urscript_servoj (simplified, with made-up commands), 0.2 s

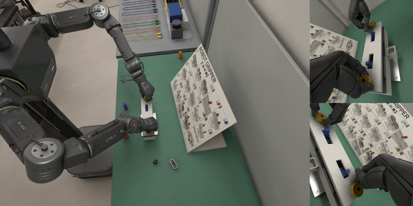R joints 95 50 -123 97 64 -27 37, 568 -207 123, 1 0 -100, 88 48 1, 0, tips 29 53 93, 18 35 102, 5 36 103, -9 36 47, -18 35 43. L joints 94 16 -124 84 83 -22 23, 557 -28 122, -1 -1 -100, -59 81 0, 14, tips 17 -17 104, 20 -45 105, 5 -43 104, -8 -36 47, -18 -35 43. Torso joints 803. Base. Camera 614 -592 912, -2 56 -83, 100 -7 -7
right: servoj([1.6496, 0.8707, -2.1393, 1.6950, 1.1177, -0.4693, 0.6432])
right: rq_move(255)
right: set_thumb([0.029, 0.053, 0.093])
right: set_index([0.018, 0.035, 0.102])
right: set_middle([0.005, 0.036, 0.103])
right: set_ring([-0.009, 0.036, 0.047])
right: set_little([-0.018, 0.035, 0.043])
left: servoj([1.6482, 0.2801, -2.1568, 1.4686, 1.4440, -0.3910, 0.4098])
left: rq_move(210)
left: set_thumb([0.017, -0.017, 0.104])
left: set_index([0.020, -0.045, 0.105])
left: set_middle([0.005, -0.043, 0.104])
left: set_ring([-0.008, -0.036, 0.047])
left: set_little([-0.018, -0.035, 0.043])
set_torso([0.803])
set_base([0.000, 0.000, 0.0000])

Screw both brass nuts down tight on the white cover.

right: servoj([1.6567, 0.8946, -2.1420, 1.7213, 1.1062, -0.4787, 0.6487])
right: rq_move(254)
right: set_thumb([0.024, 0.061, 0.090])
right: set_index([0.011, 0.024, 0.093])
right: set_middle([0.003, 0.025, 0.094])
right: set_little([-0.018, 0.035, 0.042])
left: servoj([1.6572, 0.2740, -2.1648, 1.4883, 1.3236, -0.4087, 0.5758])
left: rq_move(254)
left: set_thumb([0.013, -0.039, 0.097])
left: set_index([0.018, -0.035, 0.101])
left: set_middle([0.005, -0.036, 0.100])
left: set_ring([-0.009, -0.035, 0.047])
set_base([0.000, 0.000, 0.0004])
